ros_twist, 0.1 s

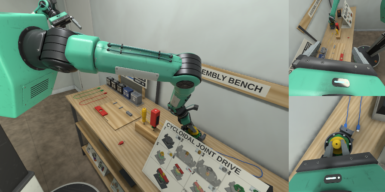R 367 -795 109, 1 -64 -77, -100 -1 0, 26. L 525 5 602, -25 -78 -57, -77 52 -37, 110. Base. Camera -357 -576 721, 86 12 -50, 16 -99 4

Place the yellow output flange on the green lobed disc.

right_twist: {linear: {x: 0.004, y: -0.003, z: 0.001}, angular: {x: 0.00, y: 0.00, z: 0.00}}
right_gripper: {position: 0.036}
left_twist: {linear: {x: 0.000, y: 0.000, z: 0.000}, angular: {x: 0.00, y: 0.00, z: 0.00}}
left_gripper: {position: 0.110}
cmd_vel: {linear: {x: 0.000, y: 0.000}, angular: {z: 0.00}}
